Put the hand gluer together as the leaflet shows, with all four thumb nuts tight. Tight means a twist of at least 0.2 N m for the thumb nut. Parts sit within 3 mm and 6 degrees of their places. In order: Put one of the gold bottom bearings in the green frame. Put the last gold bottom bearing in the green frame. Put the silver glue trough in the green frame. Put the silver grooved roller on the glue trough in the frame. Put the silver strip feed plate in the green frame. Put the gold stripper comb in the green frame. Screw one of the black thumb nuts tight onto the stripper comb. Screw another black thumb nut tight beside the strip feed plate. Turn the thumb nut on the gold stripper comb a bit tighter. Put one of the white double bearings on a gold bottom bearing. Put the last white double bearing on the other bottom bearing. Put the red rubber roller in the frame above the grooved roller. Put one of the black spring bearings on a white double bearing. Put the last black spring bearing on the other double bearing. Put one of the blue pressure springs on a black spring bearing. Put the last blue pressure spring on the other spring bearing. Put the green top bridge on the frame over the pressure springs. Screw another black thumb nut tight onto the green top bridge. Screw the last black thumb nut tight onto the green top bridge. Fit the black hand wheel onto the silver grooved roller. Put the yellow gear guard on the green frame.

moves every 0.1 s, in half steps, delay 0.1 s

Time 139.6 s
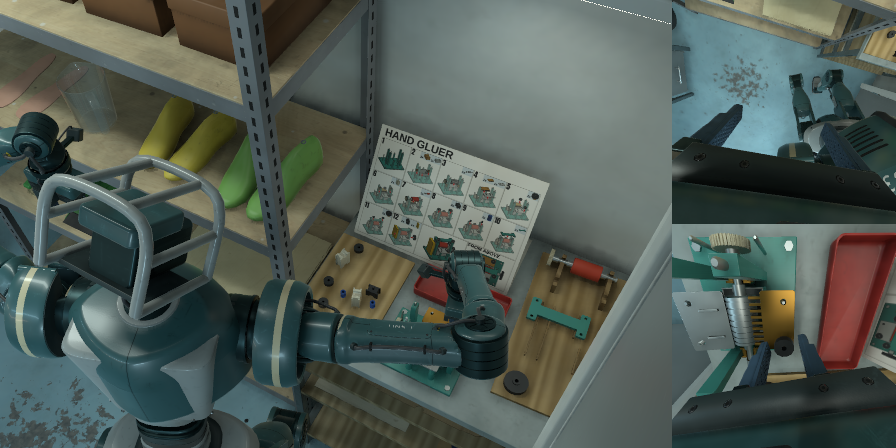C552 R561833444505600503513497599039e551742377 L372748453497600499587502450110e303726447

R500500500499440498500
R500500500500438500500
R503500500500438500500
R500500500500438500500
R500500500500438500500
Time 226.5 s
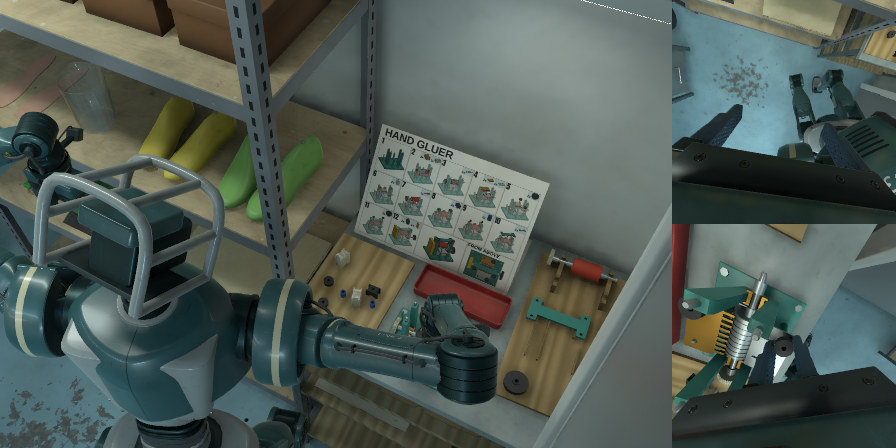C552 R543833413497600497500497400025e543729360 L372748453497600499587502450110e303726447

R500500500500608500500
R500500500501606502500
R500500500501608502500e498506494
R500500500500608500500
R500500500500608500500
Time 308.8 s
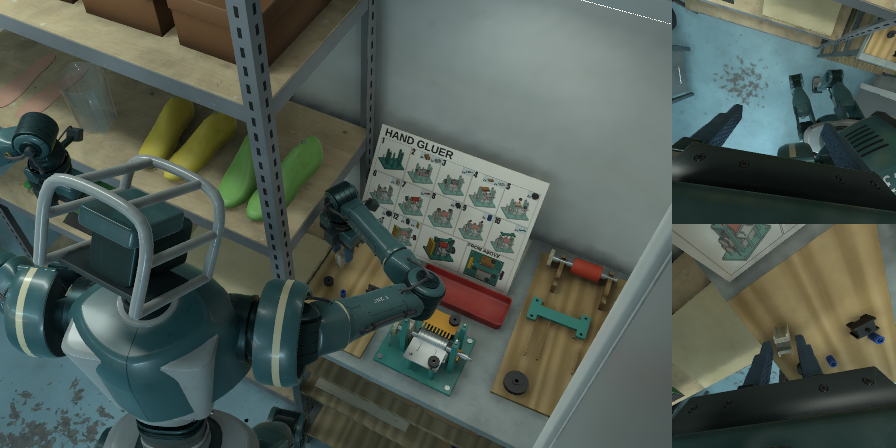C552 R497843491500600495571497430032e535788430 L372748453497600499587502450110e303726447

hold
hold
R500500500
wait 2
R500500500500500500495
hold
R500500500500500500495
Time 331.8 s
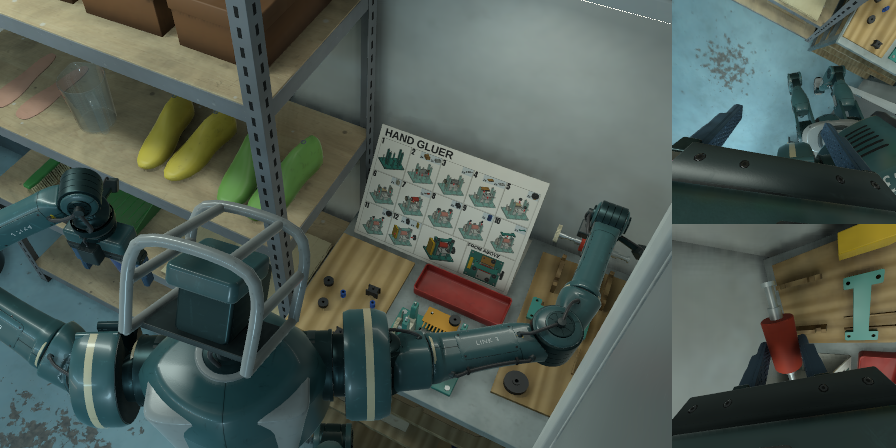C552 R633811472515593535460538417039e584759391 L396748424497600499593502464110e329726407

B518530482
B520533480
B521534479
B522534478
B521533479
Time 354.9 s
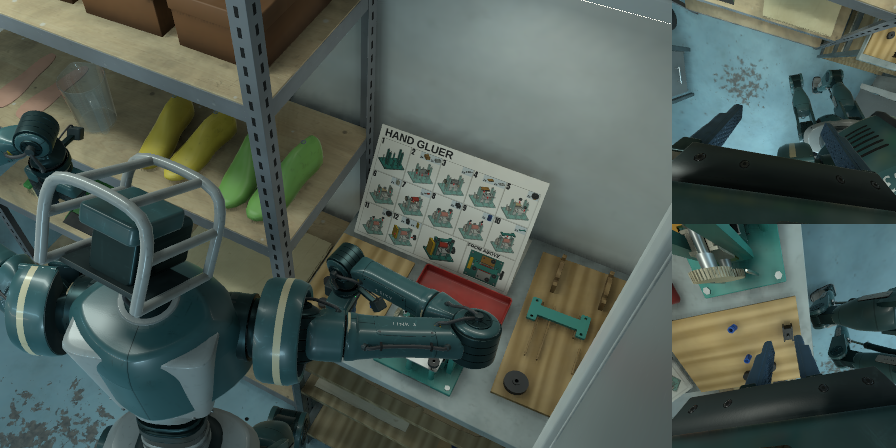C552 R493835440495600499451496413029e553767395 L372748454497600499587502450110e303726448

R487548502
R496532501
hold
hold
hold
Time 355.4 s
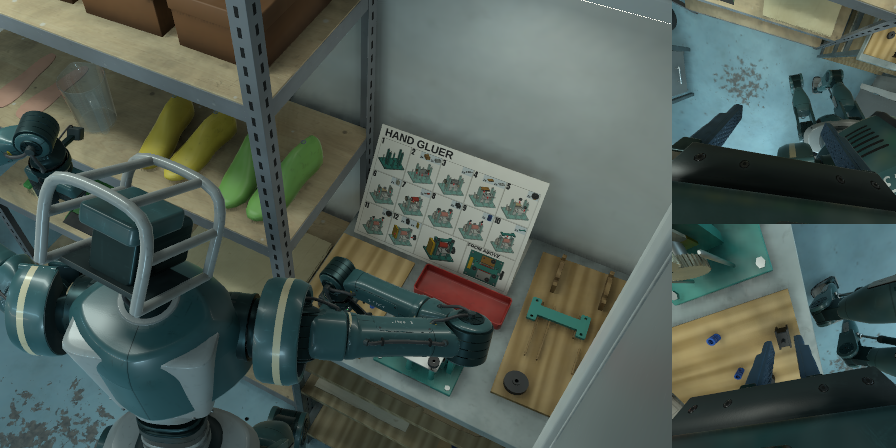C552 R491842440495600499448497414029e552771397 L372748454497600499587502450110e303726448

hold
R500508500
R500516500
R500520500
R500520500500502500500
R500520500
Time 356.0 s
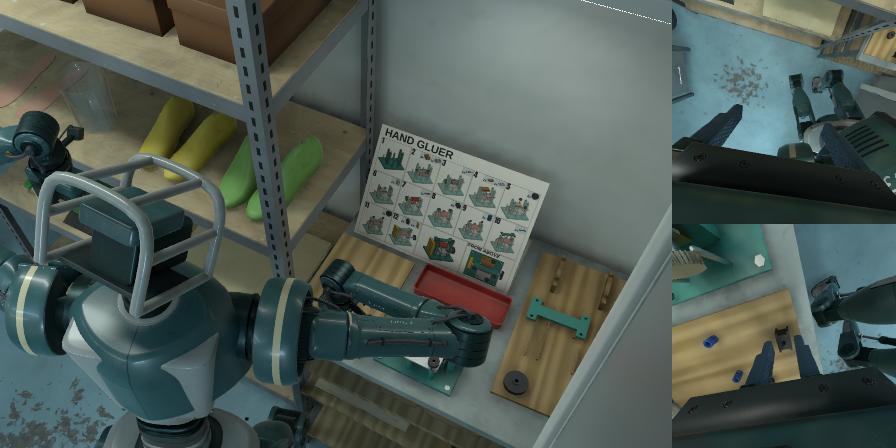C552 R491845440495600499448497414029e552773397 L372748454497600499587502450110e303726448

R500518500
hold
hold
R500500500
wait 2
R500500500500500500495
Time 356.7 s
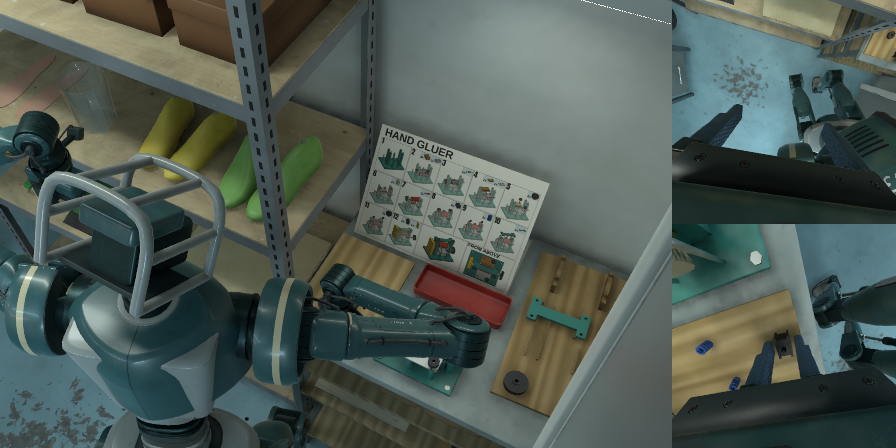C552 R491848440495600499448497415029e551774397 L372748454497600499587502450110e303726448

hold
R500500500500500500495
hold
R500500500500500500495
hold
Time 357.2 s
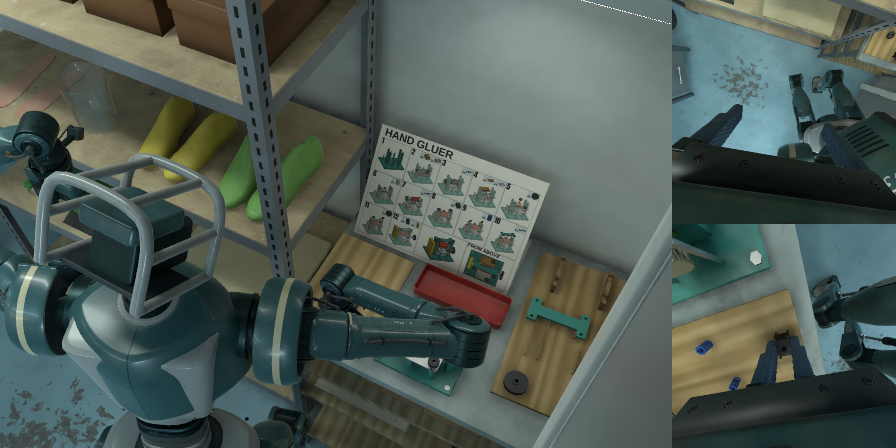C552 R491848440495600499448497415019e551774397 L372748454497600499587502450110e303726448

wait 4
R501484502500496500500
R501468502500490500500
R506458501500482500500
R507456500500474500500
R512458503500470500500
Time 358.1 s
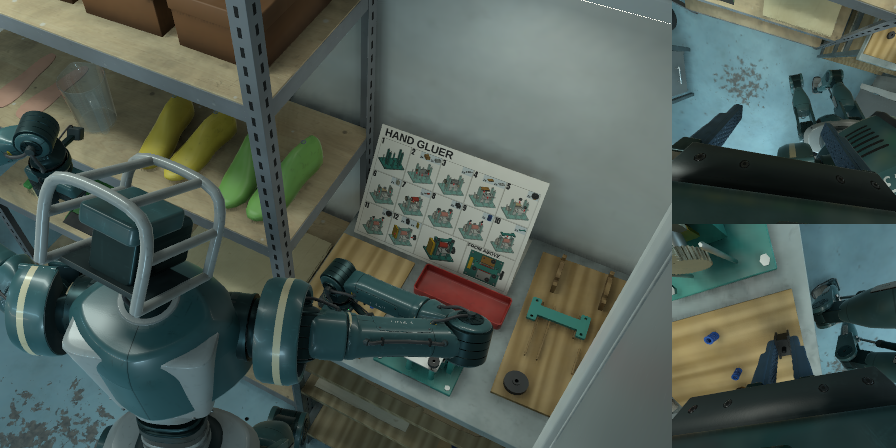C552 R492841440496600499457497410019e552770396 L372748454497600499587502450110e303726448

R515464504498466501500
R518468504498464501500
R518468504500464500500
R518468504500466500500
R517468503500466500500
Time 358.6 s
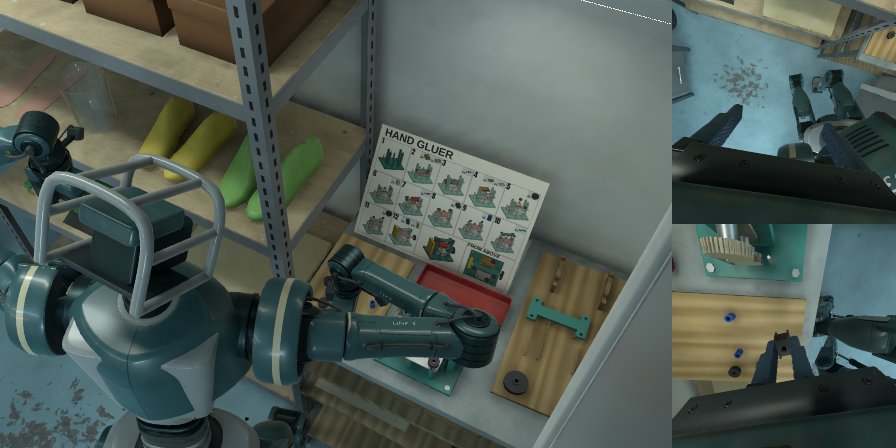C552 R498831441496600497488497401019e554763392 L372748454497600499587502450110e303726448

R517468503500464500500
R518468501500464500500
R523470501500466500500
R527472500500466500500
R528476502500466500500
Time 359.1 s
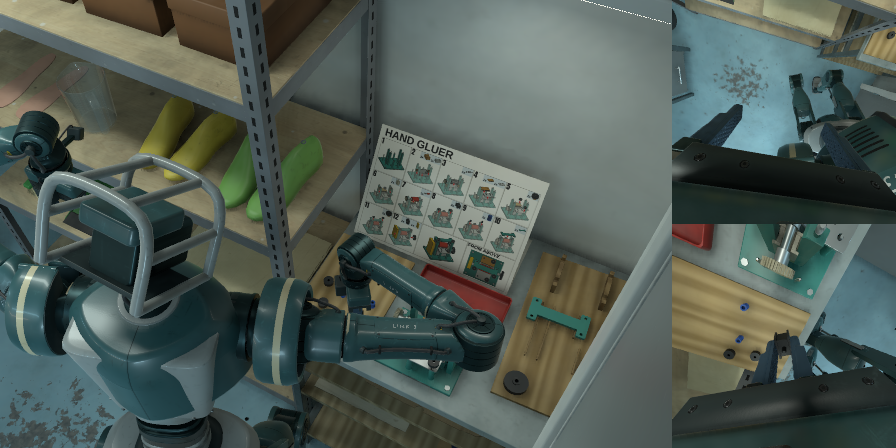C552 R504822440497600496521497402019e554757387 L372748454497600499587502450110e303726448

R531476502500464500500
R533476501500464500500
R532476499500466500500
R530474500500464500500
R530474500499464498500
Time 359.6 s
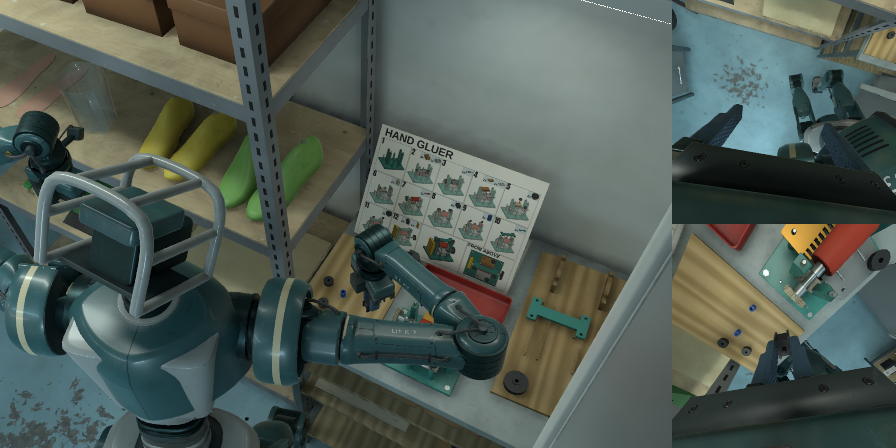C552 R514816441498600495552497415019e553751380 L372748454497600499587502450110e303726448

R532474499499464498500
R533476498500466500500
R538484494500466500500
R540492490500466500500
R542498487500464500500
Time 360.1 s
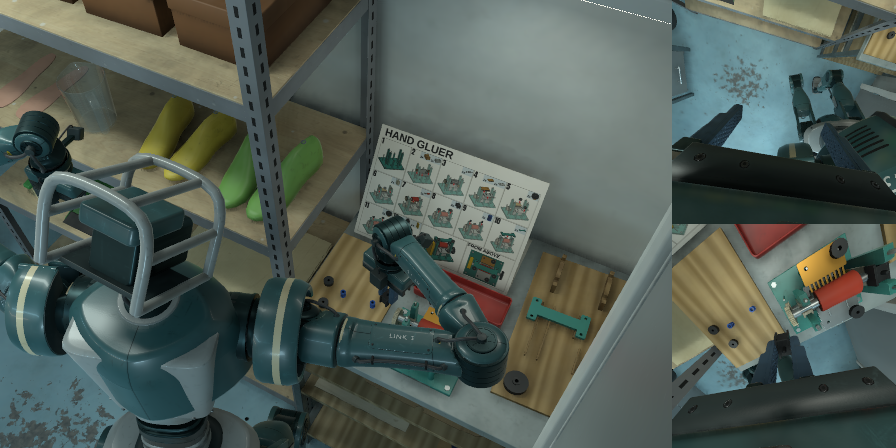C552 R524810440500600495577497436019e552746374 L372748454497600499587502450110e303726448

R544502485500466500500
R538508484500476500500e490488473
R529514486500488500500
R517514493
R508516497500498500500
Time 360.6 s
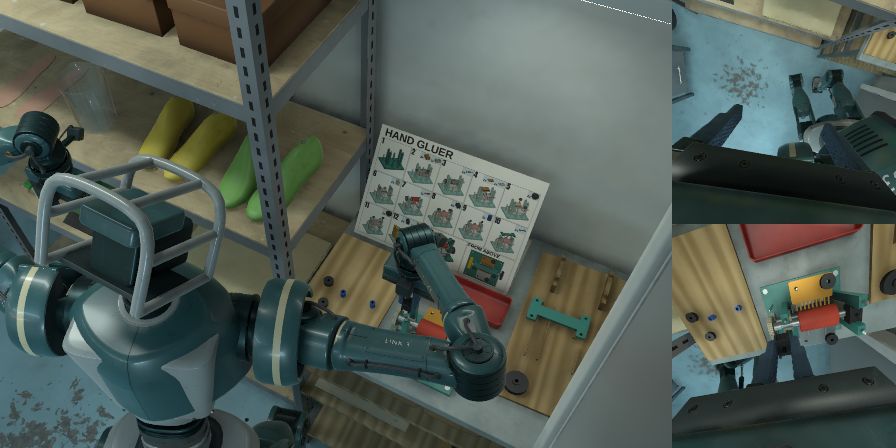C552 R535812437501600495589497455019e549742368 L372748454497600499587502450110e303727448

R503516500
R500514500
R500508500
hold
hold
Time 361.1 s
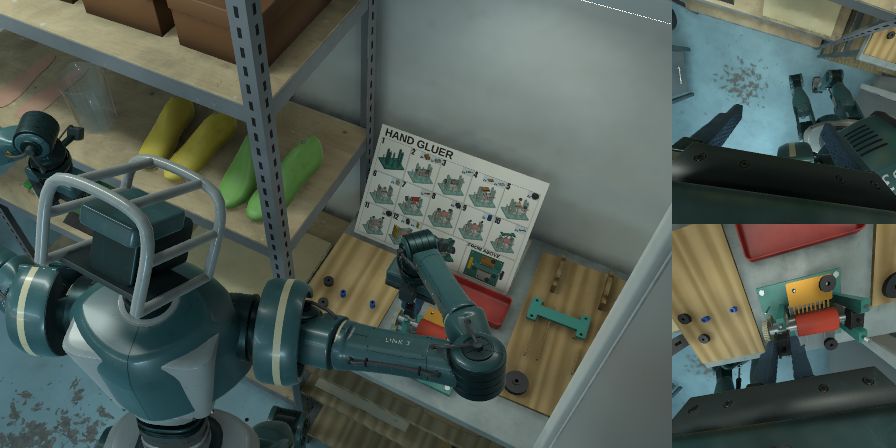C552 R535815437501600495589497455019e549742369 L372748454497600499587502450110e303726448

hold
R500504500
R500508500502500499500
hold
hold
R500504500
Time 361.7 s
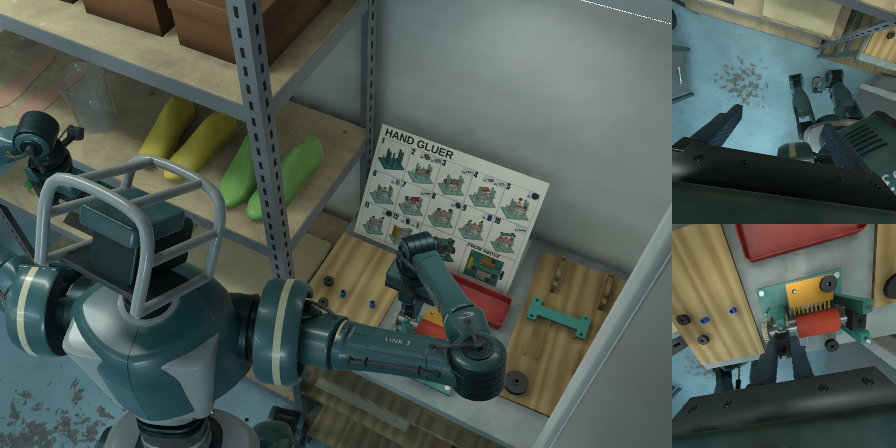C552 R535816437501600496589497455019e549742369 L372748454497600499587502450110e303726448

R500508500
R500510500
R500508500
R500508500
R500510500
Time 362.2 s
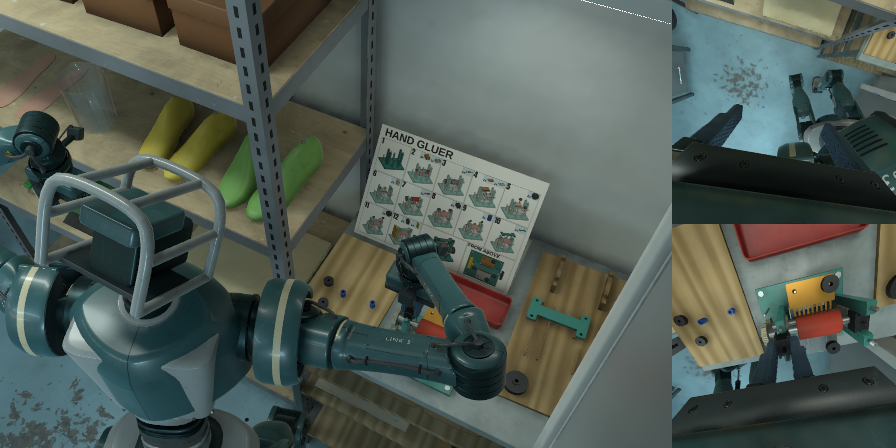C552 R535818437501600496589497455019e550742369 L372748454497600499587502450110e303726448

R500512500
R500512500
R502512499
R502512499
R499510498
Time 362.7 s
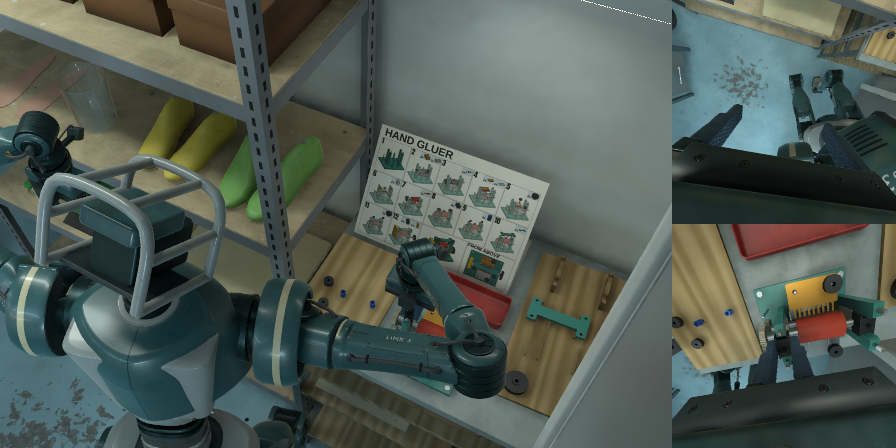C552 R535822436501600496589497455019e550743370 L372748454497600499587502450110e303726448

R500508500
R500508500
R500508500
R500506500
R500506500
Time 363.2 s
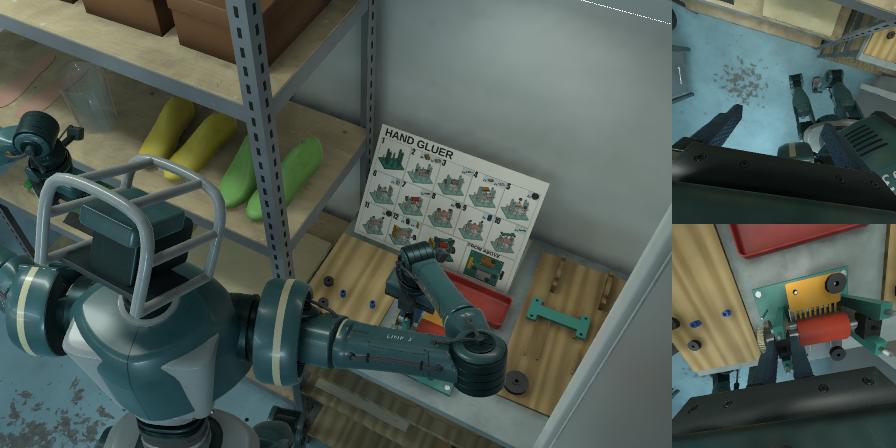C552 R535824436501600496589497455019e550743371 L372748454497600499587502450110e303726448

R500508500
R498508501
R498506501
R500506500
R500506500
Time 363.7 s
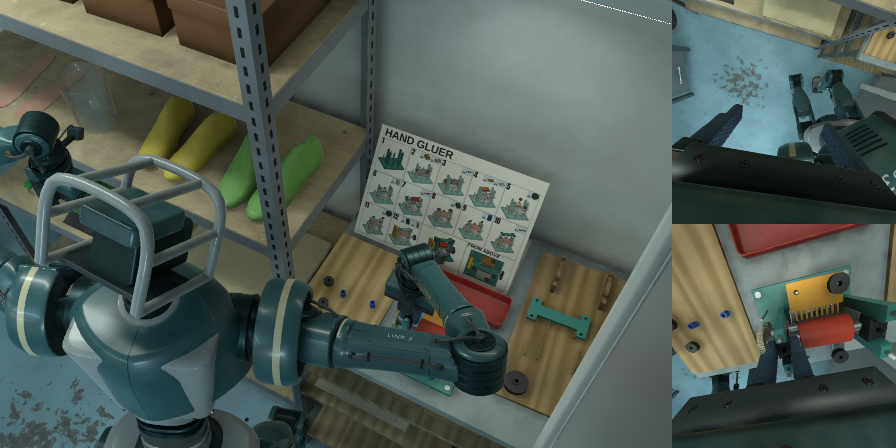C552 R535826436501600496589497455019e551744371 L372748454497600499587502450110e303726448

R500504500
hold
hold
R500500500500500500514
R500500500500500500506
hold
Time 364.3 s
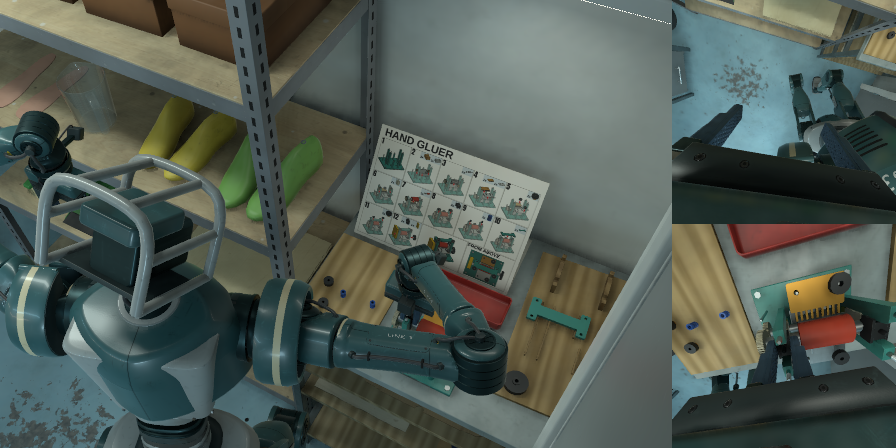C552 R535826436501600496589497455025e551744372 L372748454497600499587502450110e303726448

hold
hold
hold
hold
R500486500
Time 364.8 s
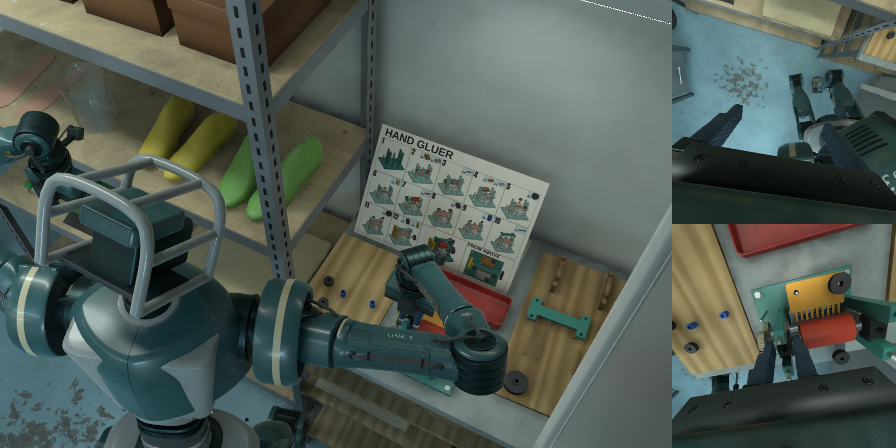C552 R535826436501600496589497455025e551744372 L372748454497600499587502450110e303726448

R501470502
R503450500
R500442503500500500503
R482452516
R464470532498500501500
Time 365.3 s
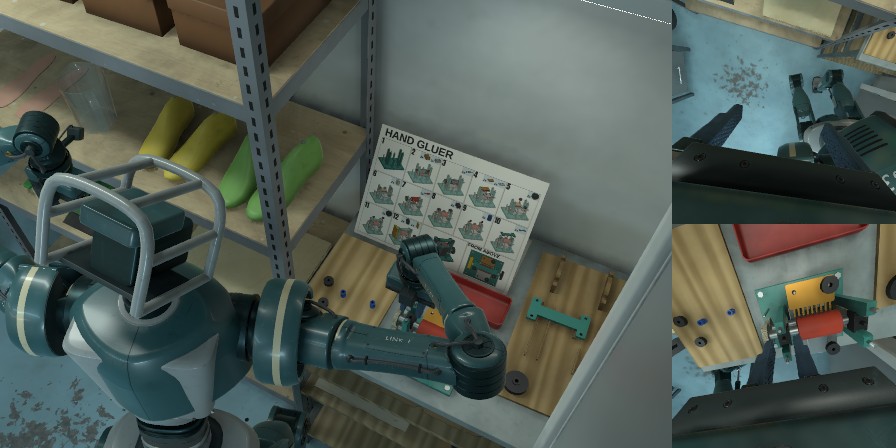C552 R534814438501600496589497455028e550743370 L372748454497600499587502450110e303726448

R456490545
R456506552498500501503
R459514552
R459518552e508550571
R459518552
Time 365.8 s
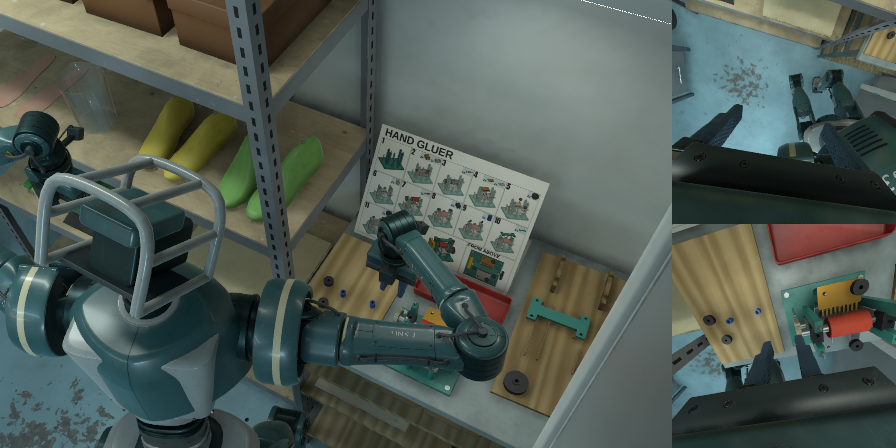C552 R523815450501600495589497455031e554756387 L372748454497600499587502450110e303726448

R464522549
R476540532
R491558514502500499504
R495566506e498514511
R495566506
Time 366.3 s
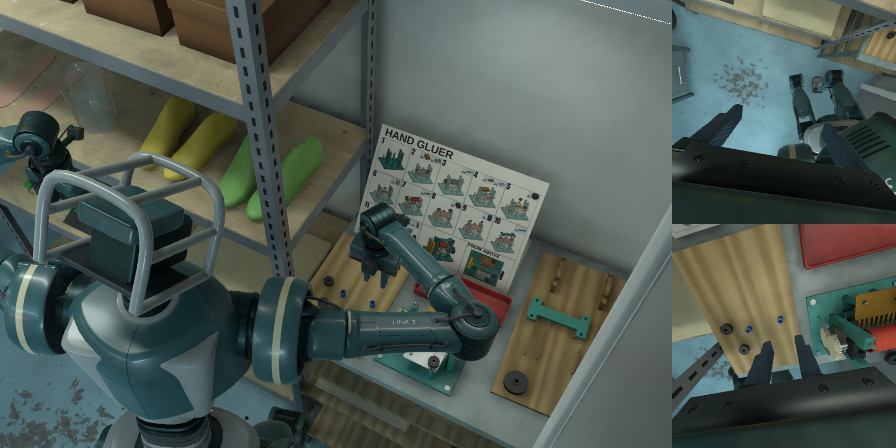C552 R517826459501600495589497455031e553766398 L372748454497600499587502450110e303726448

R496564508
R495562504500500500504
R497550502
R497536502500500500497
R498516501
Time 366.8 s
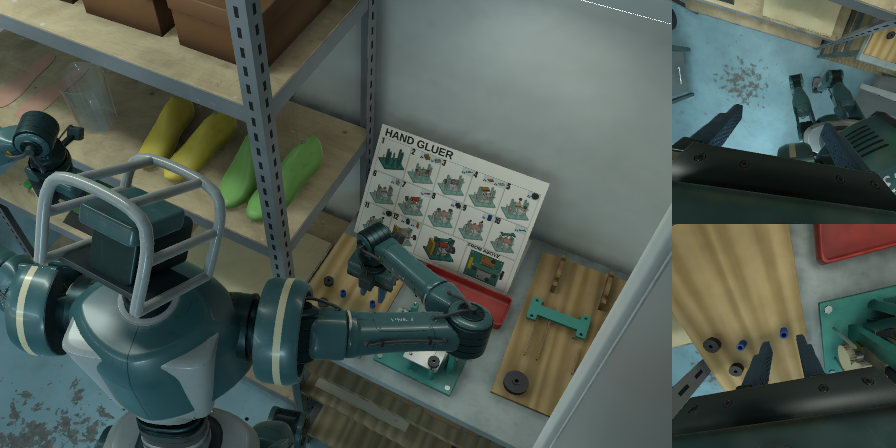C552 R515842460501600495589497455032e552771401 L372748454497600499587502450110e303726448

R500504500
hold
R500500500
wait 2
R500502500
R502508499
R502512499
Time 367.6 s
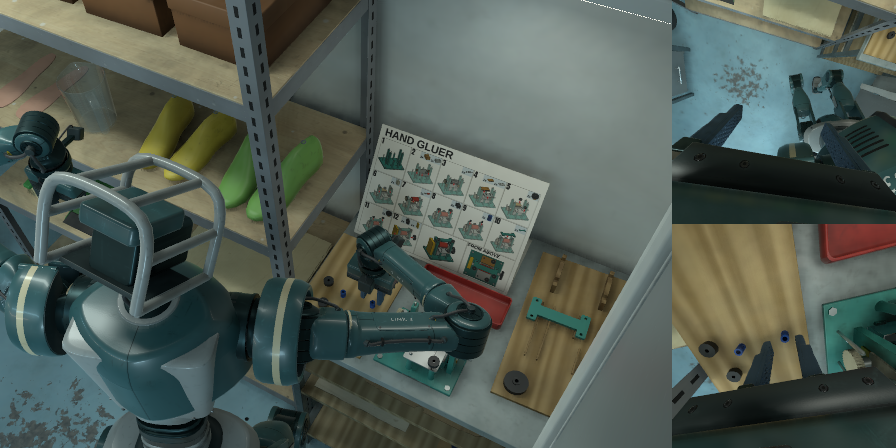C552 R515843460501600495589497455032e552771401 L372748454497600499587502450110e303726448

R503512500
R501510502
R500510500
R500512500502500499500
R500512500
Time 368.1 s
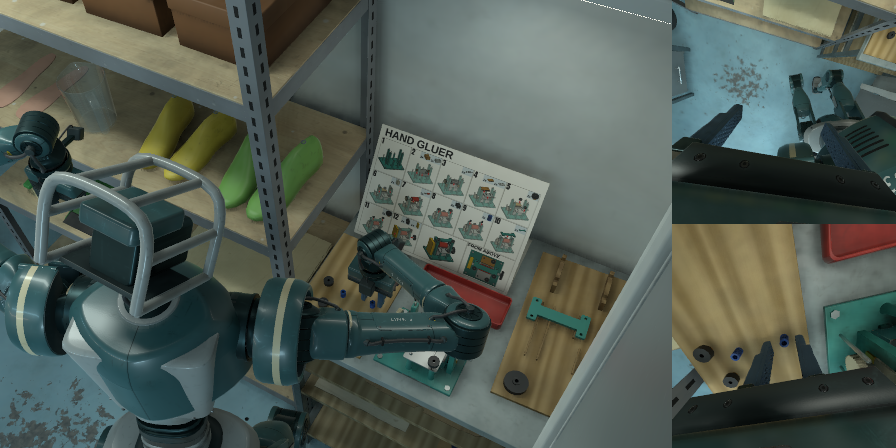C552 R516846460501600495589497455032e551772401 L372748454497600499587502450110e303726448

R500510500
R502510499
R502512499
R500512500
R500510500
